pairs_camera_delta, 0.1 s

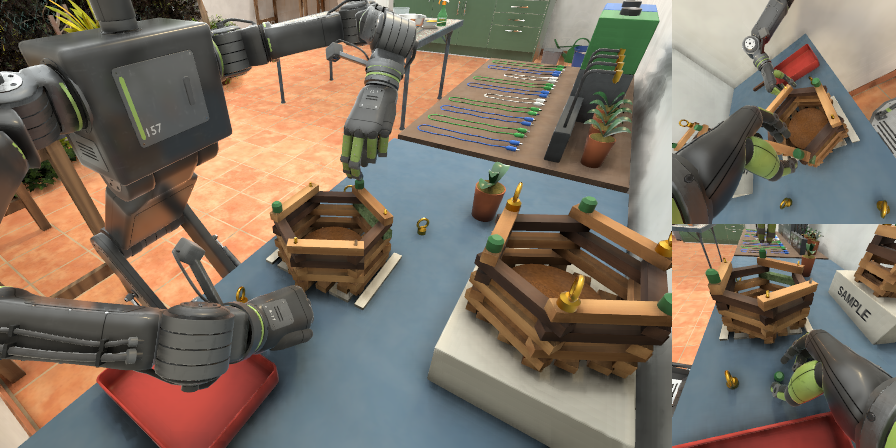R -93 145 555, -23 40 89, 88 -31 36, 20, tips 15 22 124, 15 71 126, 6 44 74, -10 40 66, -21 39 60. L 43 -106 645, 2 79 62, 40 -57 72, 33, tips 15 -23 125, 23 -71 125, 6 -71 125, -10 -40 66, -21 -39 59. Base. Camera 482, -3 -78 -62

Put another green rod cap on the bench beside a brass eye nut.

R: position x=-4 y=-16 z=-12 rotation rx=-3.0 ry=+0.7 rz=-2.0 thumb thumb_x=+0 thumb_y=+0 thumb_z=+0 index index_x=+0 index_y=+0 index_z=+0 middle middle_x=+0 middle_y=+0 middle_z=+0 little little_x=+0 little_y=-1 little_z=-1 | L: position x=+0 y=+0 z=+0 grip=+1 thumb thumb_x=+0 thumb_y=+0 thumb_z=+0 middle middle_x=+0 middle_y=+0 middle_z=+0 ring ring_x=+0 ring_y=+0 ring_z=+0 little little_x=+0 little_y=+0 little_z=-1 | base forward=+0 left=+0 turn_left=+0.0
